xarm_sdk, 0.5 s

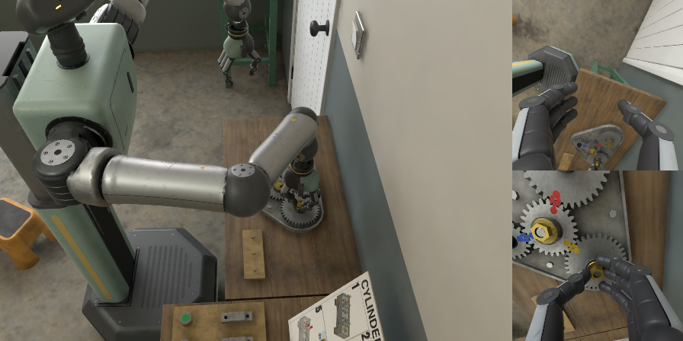R 569 -72 62, 5 -1 -100, 99 -14 6, 17, tips 0 -18 145, 23 7 144, 0 16 147, -23 7 144. L 400 339 192, 0 0 -100, 95 31 0, 60, tips 0 40 145, 23 -38 147, 0 -38 147, -23 -38 147. Base. Camera 432 -778 1093, 1 62 -78, 100 -2 -1
right.set_servo_cartesian([568.8, -71.7, 61.8, 176.8, 0.4, 82.1])
right.set_gripper_position(113)
right.move_thumb(0.0, -18.4, 144.8)
right.move_index(23.0, 7.4, 144.3)
right.move_middle(0.0, 16.0, 146.7)
right.move_ring(-23.0, 7.1, 144.5)
left.set_servo_cartesian([400.2, 338.8, 192.5, -179.8, 0.0, 108.2])
left.set_gripper_position(403)
left.move_thumb(0.0, 39.7, 144.8)
left.move_index(23.0, -37.6, 146.6)
left.move_middle(0.0, -37.7, 146.7)
left.move_ring(-23.0, -38.0, 146.7)
base.move(0.0, 0.0, 0.0)

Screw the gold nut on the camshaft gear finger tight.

right.set_servo_cartesian([568.8, -70.8, 61.1, 176.8, 0.4, 82.4])
right.set_gripper_position(271)
right.move_thumb(0.0, -31.2, 144.9)
right.move_index(23.0, 25.3, 146.5)
right.move_middle(0.0, 26.6, 146.7)
right.move_ring(-23.0, 25.1, 146.6)
left.set_servo_cartesian([400.3, 338.7, 192.5, -179.8, 0.0, 108.2])
left.set_gripper_position(397)
left.move_thumb(0.0, 39.6, 145.0)
left.move_index(23.0, -37.5, 146.2)
left.move_middle(0.0, -37.5, 146.7)
left.move_ring(-23.0, -38.3, 146.8)
